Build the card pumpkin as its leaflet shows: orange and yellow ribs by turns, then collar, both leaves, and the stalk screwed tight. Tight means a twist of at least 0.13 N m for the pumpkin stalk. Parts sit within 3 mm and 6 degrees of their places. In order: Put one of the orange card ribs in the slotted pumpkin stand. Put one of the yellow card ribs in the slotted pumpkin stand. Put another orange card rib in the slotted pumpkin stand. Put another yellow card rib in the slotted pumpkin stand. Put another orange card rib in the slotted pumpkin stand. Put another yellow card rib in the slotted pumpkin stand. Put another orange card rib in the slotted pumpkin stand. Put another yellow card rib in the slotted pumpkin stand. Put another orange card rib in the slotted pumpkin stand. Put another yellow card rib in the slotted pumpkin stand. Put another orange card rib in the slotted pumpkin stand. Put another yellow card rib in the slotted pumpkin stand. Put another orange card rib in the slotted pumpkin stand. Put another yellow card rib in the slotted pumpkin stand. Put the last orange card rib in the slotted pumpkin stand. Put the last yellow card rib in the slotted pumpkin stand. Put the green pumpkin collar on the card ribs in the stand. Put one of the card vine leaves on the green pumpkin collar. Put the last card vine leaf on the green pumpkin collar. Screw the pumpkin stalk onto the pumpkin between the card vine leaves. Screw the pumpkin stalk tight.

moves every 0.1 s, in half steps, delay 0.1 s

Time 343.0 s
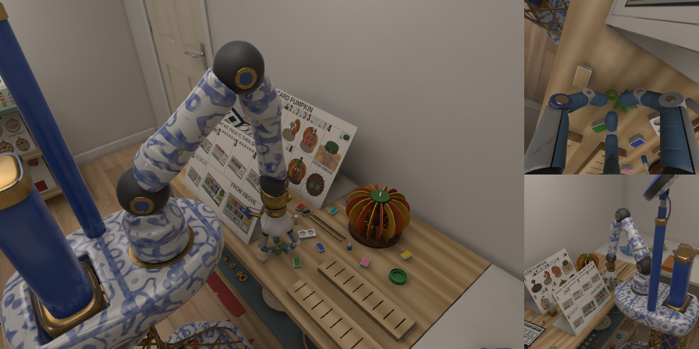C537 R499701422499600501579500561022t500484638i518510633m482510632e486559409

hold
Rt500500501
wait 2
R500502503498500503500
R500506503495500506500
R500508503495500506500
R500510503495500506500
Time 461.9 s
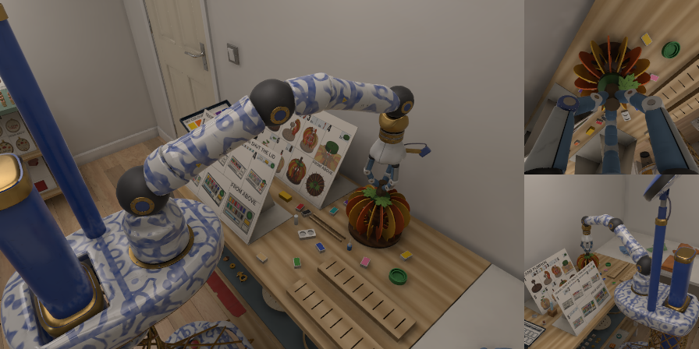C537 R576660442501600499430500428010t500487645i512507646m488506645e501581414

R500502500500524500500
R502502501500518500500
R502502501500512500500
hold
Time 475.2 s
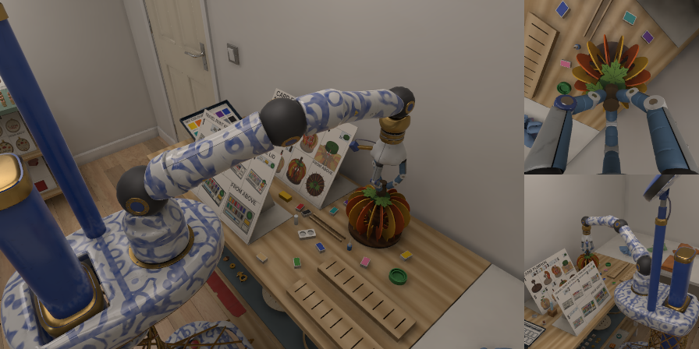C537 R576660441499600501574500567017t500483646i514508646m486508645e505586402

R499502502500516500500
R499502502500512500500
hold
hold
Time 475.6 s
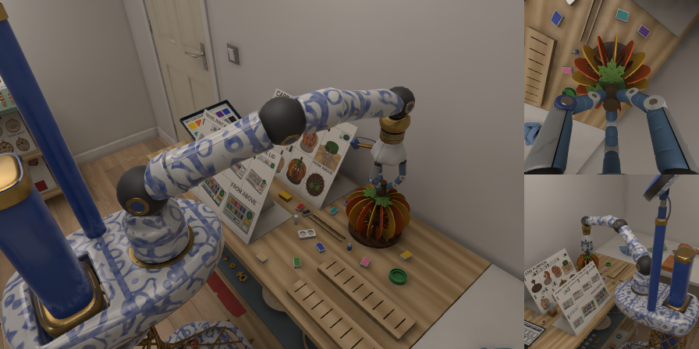C537 R576660441499600501582500558017t500483646i514508646m486508645e505586403

hold
Rt500516492m517488489
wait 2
R500502503500506500500
R500502503500512500500
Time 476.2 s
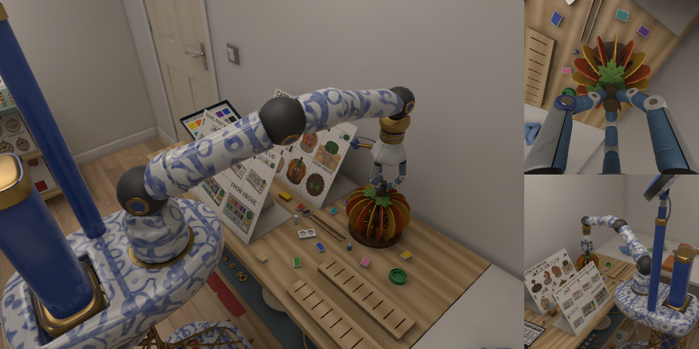C537 R576660441499600501582500558017t500483646i514508646m486508645e505586403

R502502501500516500500
R502502501500522500500
R502502501501528498500
R500502500501532498500
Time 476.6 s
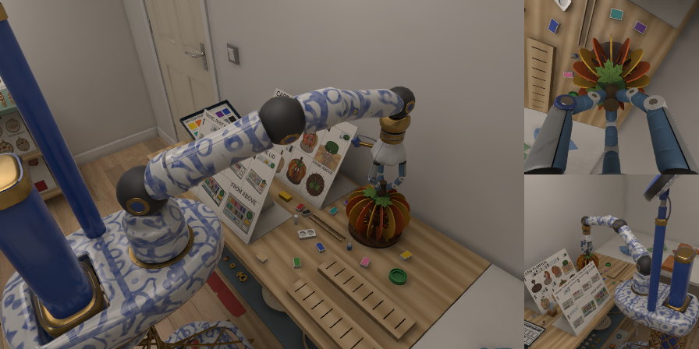C537 R576660441499600501588500547017t500483646i514508646m486507645e505586404

R500502500500532500500
R500502500500532500500
R500502500500532500500
R500502500500532500500e501502498
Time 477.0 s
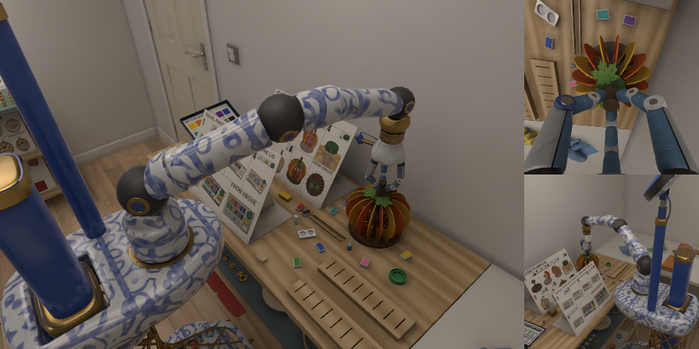C537 R576660441500600501597500524017t500483646i514508646m486507645e504584404

R502502501500532500500e502502497
R500504503500532500500
R500504503500528500500
R502504501500522500500
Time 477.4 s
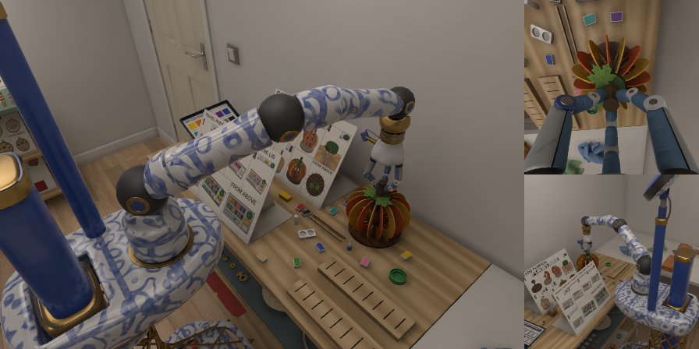C537 R576660441500600501600500499017t500483646i514508646m486507645e505584405

R502502501500516500500
R502502501500512500500
hold
hold
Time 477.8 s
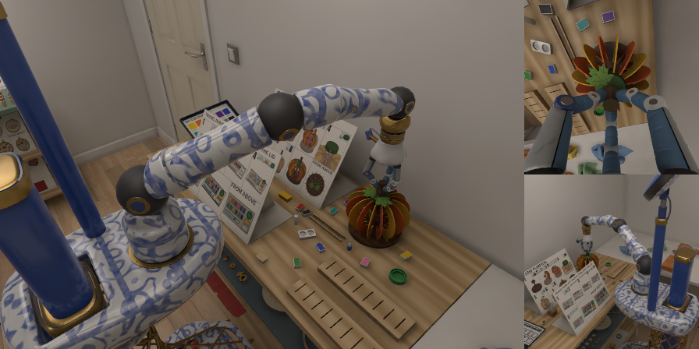C537 R576660441500600501599500485017t500483646i514508646m486507645e505584405

hold
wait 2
R502502501500504500500
R502504501500512500500
R502504501501518498500
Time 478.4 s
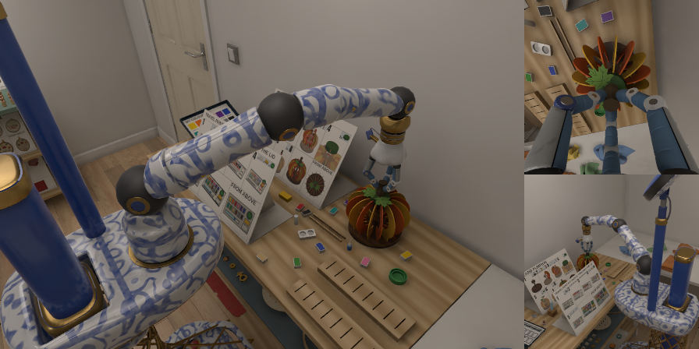C537 R576660441500600501599500483017t500483646i514508646m486507645e505584405

R500502503501522498500
R500502503500526500500
R500502503500530500500
R500502503500532500500
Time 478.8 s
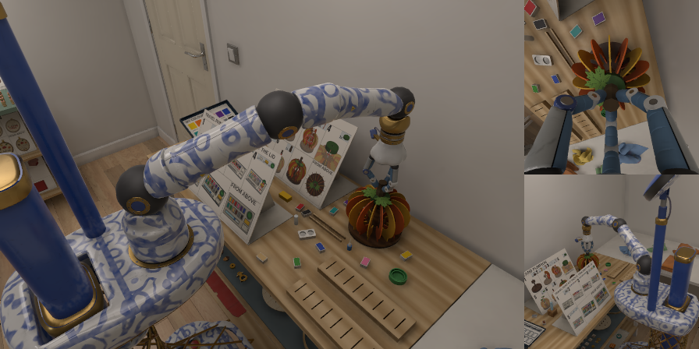C537 R576660441500600502594500467017t500483646i514508646m486507645e504584406

R500502503500532500500
R502502501500532500500
R502502501500534500500
R502502501500534500500
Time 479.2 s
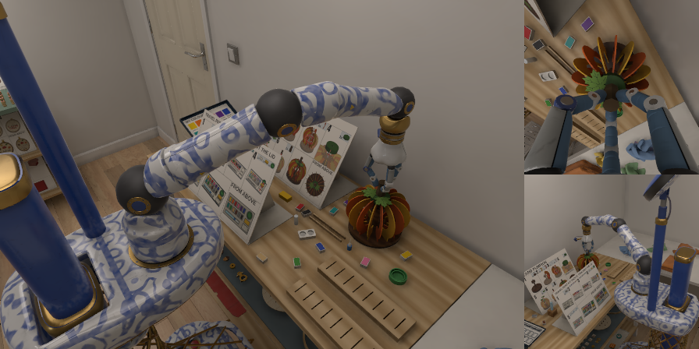C537 R576660441501600501583500445017t500483646i514508646m486507645e504583407

R500502503500530500500
R500502503500526500500i484489491m517488490
R500502503500522500500
R502502501500516500500
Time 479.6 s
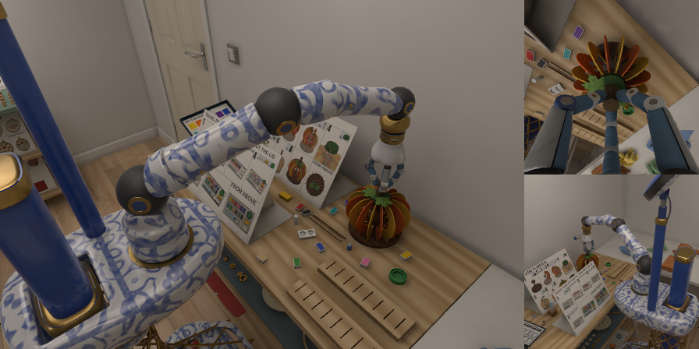C537 R576660441501600501568500427017t500483646i514508646m486507645e503583408

R502502501500512500500
hold
hold
hold
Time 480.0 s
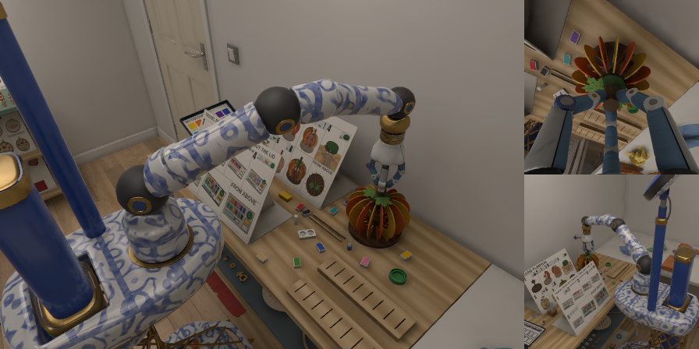C537 R576660441501600501561500420017t500483646i514508646m486507646e503583408

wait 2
R500502500500506500500
R500502500500512500500
R500504500500516500500
R500502500500522500500
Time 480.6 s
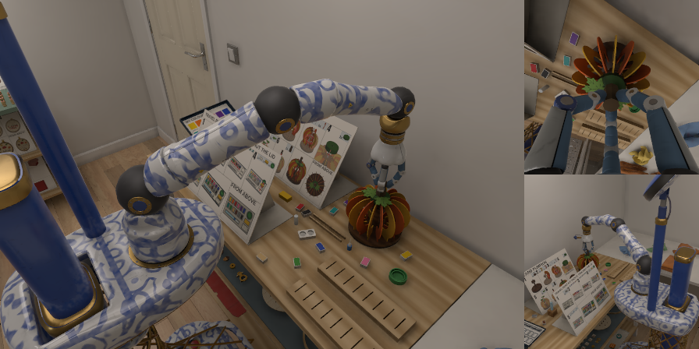C537 R576660441501600501557500418017t500483646i514508646m486507646e503582408

R502502501500528500500
R502502501500530500500
R502502501500532500500
R502502501500532500500e498500499
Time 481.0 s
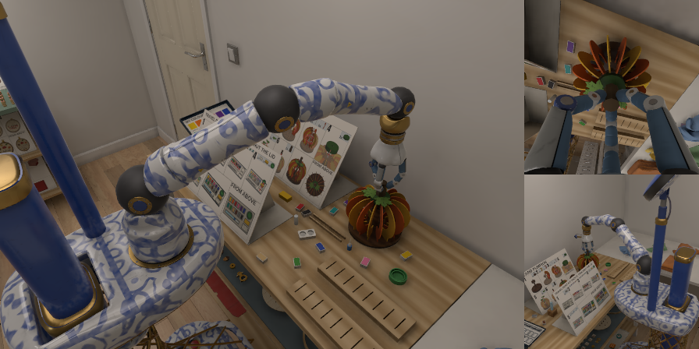C537 R576660441501600501539500408017t500483646i514508646m486507646e503582409

R502502501500532500500e500500497
R502502501500532500500e499500502
R500502503500532500500e496500505
R500502503500532500500
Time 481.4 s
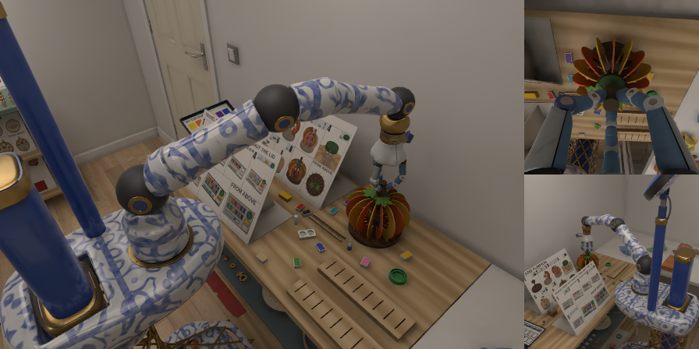C537 R576660441501600500515500401017t500483646i514508646m486507646e503582410

R502502501500528500500
R502502501500524500500
R502502501500516500500
R500502503500510500500
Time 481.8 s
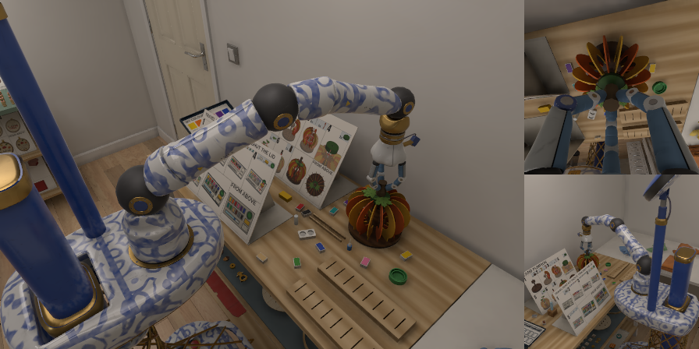C537 R576660441501600500493500400017t500483646i514508646m486508646e502582411

hold
hold
R502502501500500500500
hold
hold
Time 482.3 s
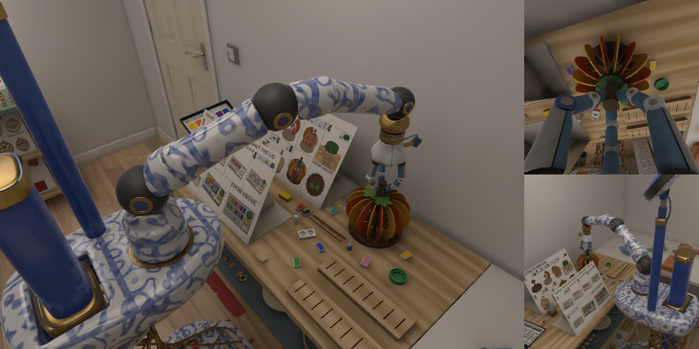C537 R576660441501600500488500401017t500483646i514508646m486507646e502582411

R502502501501504498500
R502502501501512498500
R502502501500518500500
R502502501500522500500
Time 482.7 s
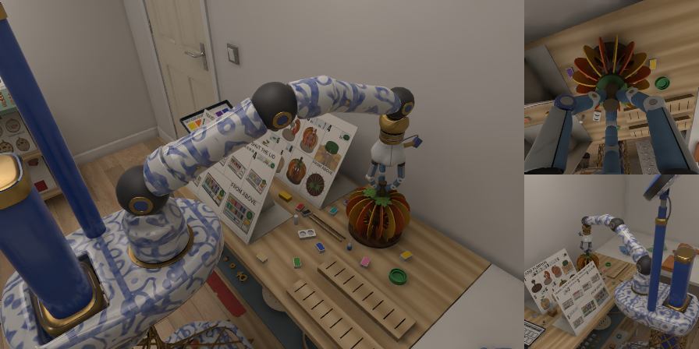C537 R576660441502600500484501401017t500483646i514508646m486507646e502581411

R502502501500526500500
R500502500500530500500
R500502500500532500500
R502502501500532500500
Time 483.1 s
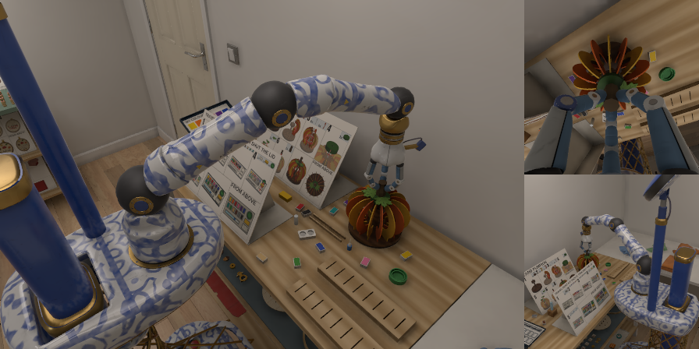C537 R576660441501600500464500407017t500483646i514508646m486507646e501581412

R502502501500532500500
R502502501500534500500
R503502500500534500500
R503502500500532500500
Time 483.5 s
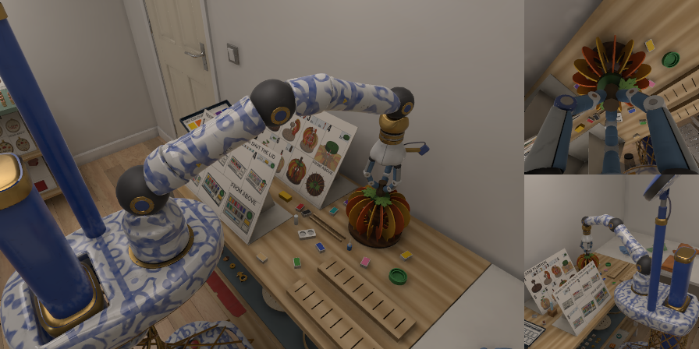C537 R576660441501600500442500419017t500483646i514508646m486508646e501581413

R503502500500528500500
R503502500500522500500
R503502500500516500500
R503502500500510500500
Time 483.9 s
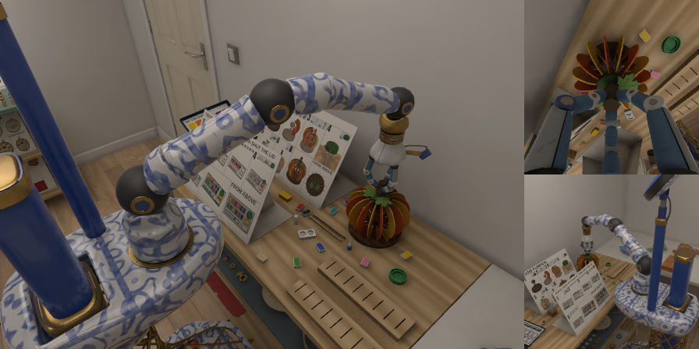C537 R576660441501600499426500433017t500483646i514508646m486508646e501581414

hold
R503502500500502500500
hold
hold
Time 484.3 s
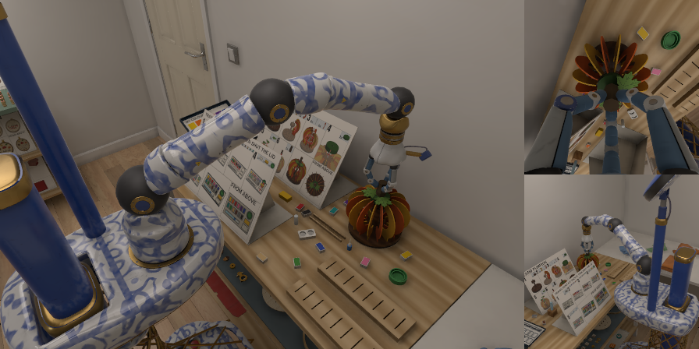C537 R576660441501600499423500437017t500483646i514508646m486508646e501581415

Ri484488490m517487489
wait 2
Rt500508496i492493496m509493495
Rt500501500i499500500m501500500
Rt500499500i501500500m499500500
Rt500498500i501501500m499500500
Rt500498500i502500500m499500500
Rt500497500i502501500m498501500
Rt500491500i508504499m492505499
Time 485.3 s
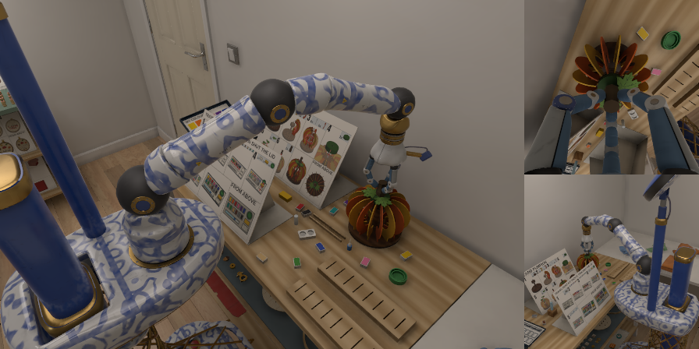C537 R576660441501600499422500437022t500481646i516510647m484509647e501581415

Rt500486500i513507500m485509499
Rt500482500i516509500m483510500
R498500499t500481501i517510501m483510501
Rt500486500i514508500m488507500
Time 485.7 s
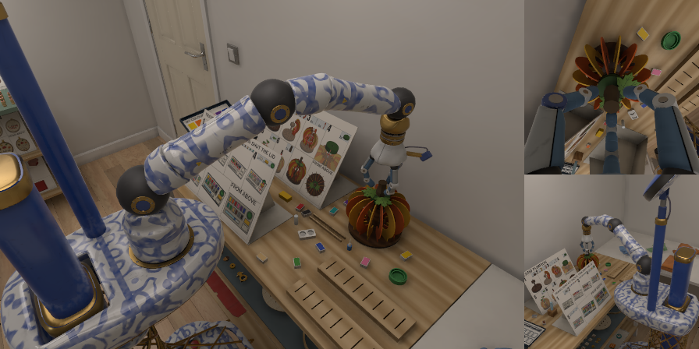C537 R576660441501600499423500437048t500467646i527515646m472516646e501581415

Rt500492500i509505500m493504500
hold
hold
R500500500500494500500
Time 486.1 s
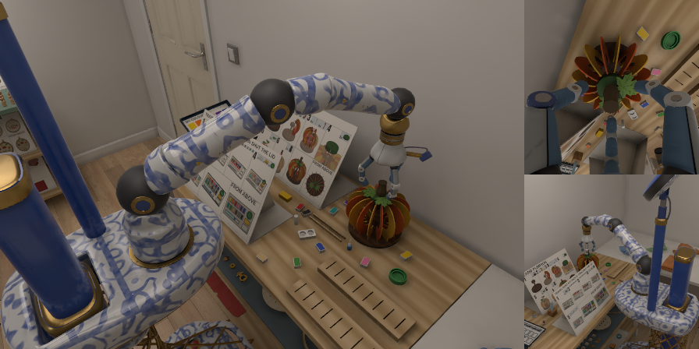C537 R576661441501600499423500437076t500454646i540523647m460523646e501581415

R500498500500486500500
R500498500500474500500e503500490
R500498500500458500500e504500488
R500500500500436500500e503502490
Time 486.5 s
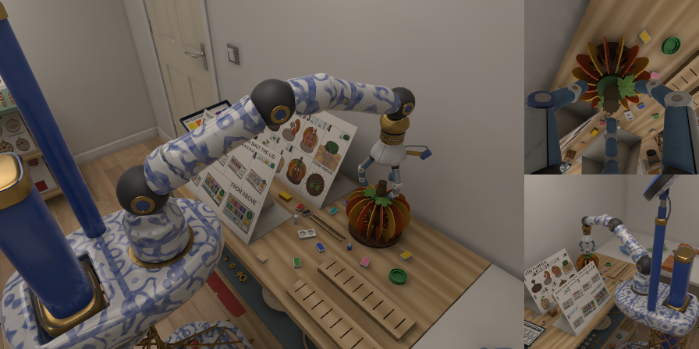C537 R576660441501600499430500429076t500454646i540523647m460523646e501581414

R499500502500416500500e502502487
R497500500500404500500e503502485
R498500499500400500500e503502485
R500500500500398500500e503504485
